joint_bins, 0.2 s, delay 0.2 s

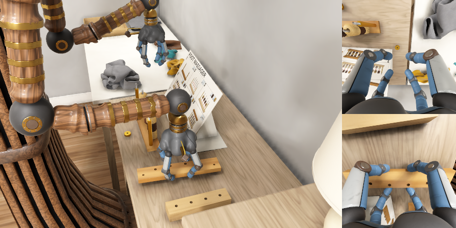R joints -21 -17 16 104 4 -88 -123, 414 -250 46, 1 0 -100, -63 78 -1, 76, tips 0 -48 178, 47 -3 178, -3 48 178, -48 4 178. L joints -32 -9 39 120 6 -112 -50, 459 321 213, 0 0 -100, -71 71 0, 59, tips 0 39 179, 39 1 179, 0 -39 179, -39 0 179. Torso joints 626. Base. Camera 176 -1028 836, 22 80 -56, 96 -27 -2

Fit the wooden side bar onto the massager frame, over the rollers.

129 130 123 149 126 107 147 80 128 128 128 128 128 128 128 128 128 128 127 128 128 128 128 128 128 128 128 76 128 128 128 128 128 128 128 128 128 128 128 128 128 128 128 128
